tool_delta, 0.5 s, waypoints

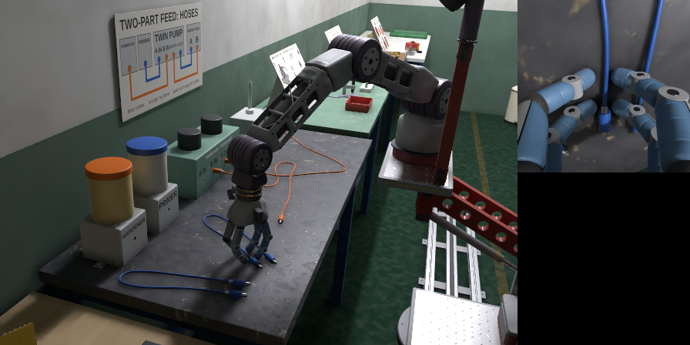R -5 640 1004, 0 100 1, 84 -1 54, 16, tips 19 -16 146, 18 16 147, -18 16 146, -18 -16 146. Base. Camera 654, 1 39 92, 100 -4 0

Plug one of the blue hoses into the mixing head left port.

R498501501500500500494t499504500i500495500m500496500r500504500 B500500500
